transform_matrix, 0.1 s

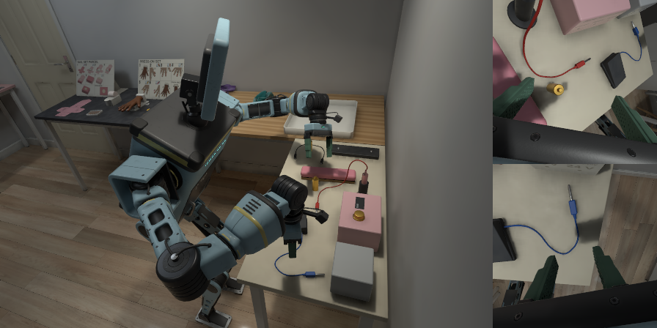R 494 -218 942, 0 0 -100, 33 -94 0, 50. L 502 223 970, 15 -56 -82, -56 -73 40, 110. Base. Camera 643 -763 1649, -35 74 -58, 93 35 -11
right matrix: 0.944 0.329 -0.001 0.494 0.329 -0.944 0.001 -0.218 0.000 -0.002 -1.000 0.942; gripper: 0.050
left matrix: 0.818 -0.555 0.151 0.502 -0.394 -0.732 -0.556 0.223 0.419 0.395 -0.817 0.970; gripper: 0.110
base: 0.000 0.000 0.000

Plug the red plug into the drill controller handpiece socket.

right matrix: 0.944 0.329 -0.001 0.494 0.329 -0.944 0.002 -0.218 0.000 -0.002 -1.000 0.942
left matrix: 0.697 -0.715 0.060 0.503 -0.603 -0.630 -0.490 0.187 0.388 0.305 -0.870 0.962
